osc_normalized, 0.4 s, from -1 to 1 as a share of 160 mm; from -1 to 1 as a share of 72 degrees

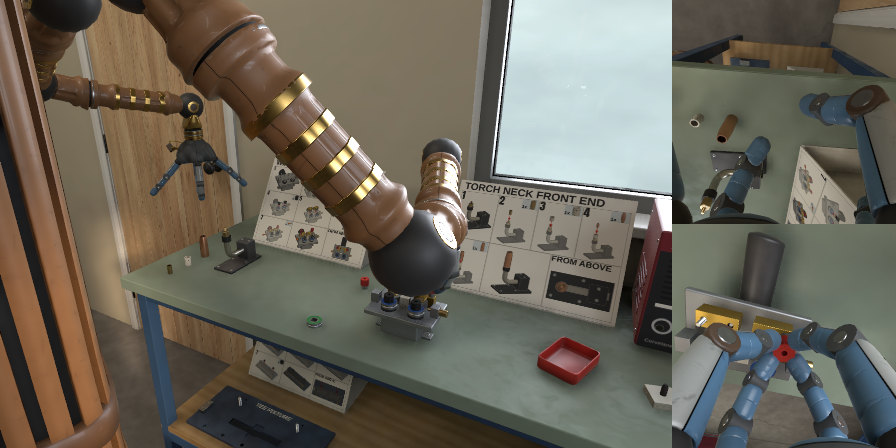R 640 -195 118, 0 0 -100, -13 -99 0, 18, tips 0 -18 178, 18 1 179, -3 20 179, -20 -2 179. L 451 655 168, 0 0 -100, 32 95 0, 50, tips 0 35 179, 146 0 157, 0 -35 179, -146 0 158. Base. Camera -91 -793 606, 57 74 -35, 79 -61 -1

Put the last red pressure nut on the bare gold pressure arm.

[0.002, -0.002, 0.004, 0.001, 0.005, 0.587, 0.73, 0.000, -0.034, 0.003, 0.030, 0.003, 0.001, 0.006, 0.033, 0.003, -0.029, -0.004, 0.003, 0.000, 0.000, 0.000, 0.000, 0.000, 0.000, 0.49, 0.000, 0.000, 0.000, 0.000, 0.000, 0.000, 0.000, 0.000, 0.000, 0.000, 0.000, 0.000, 0.000, 0.000, 0.000]
